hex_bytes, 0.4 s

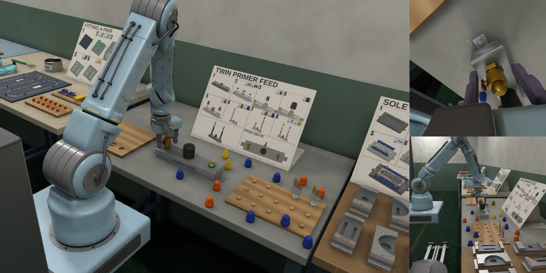R -114 604 1048, 1 100 0, 78 0 63, 56. Base. Camera 662, 3 47 88, 100 -7 0

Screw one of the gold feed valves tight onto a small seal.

79580F7FC80D81144E378800800800
